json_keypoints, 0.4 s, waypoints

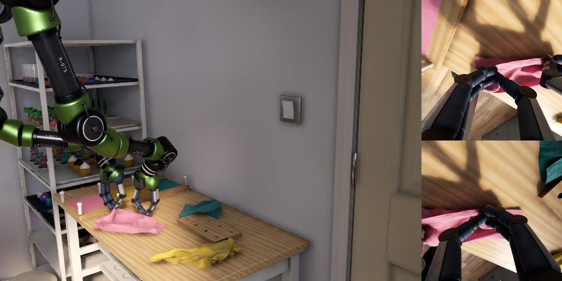R 450 -48 828, 0 -1 -100, 67 -75 1, 0, tips 0 -17 144, 12 -4 145, -12 -5 144. L 362 44 849, -1 1 -100, 53 -85 -1, 0, tips 0 7 145, 12 1 146, -12 -4 147. Base. Camera -204 -1303 1383, 59 78 -21, 80 -60 -3
{"right": {"points": [449.6, -47.5, 947.7, 443.4, -40.7, 827.6, 456.8, -55.6, 827.7], "thumb": [0.0, -16.9, 143.8], "index": [11.5, -4.2, 144.8], "middle": [-11.5, -4.7, 144.2]}, "left": {"points": [362.9, 42.6, 968.8, 367.0, 35.1, 848.7, 356.3, 52.1, 849.0], "thumb": [0.0, 7.3, 144.7], "index": [11.5, 1.2, 145.8], "middle": [-11.5, -3.6, 146.7]}, "base": [0.0, 0.0, 0.000]}

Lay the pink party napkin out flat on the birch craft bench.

{"right": {"points": [442.1, -63.8, 939.1, 436.3, -56.2, 819.1, 448.2, -72.8, 819.2], "thumb": [0.0, -11.2, 141.7], "index": [11.5, -7.4, 142.9], "middle": [-11.5, -7.9, 142.5]}, "left": {"points": [367.7, 43.1, 943.1, 372.8, 35.1, 823.0, 361.3, 51.9, 823.1], "thumb": [0.0, -1.4, 140.9], "index": [11.5, 7.2, 142.7], "middle": [-11.5, 4.5, 143.3]}, "base": [-0.1, 0.0, 0.000]}
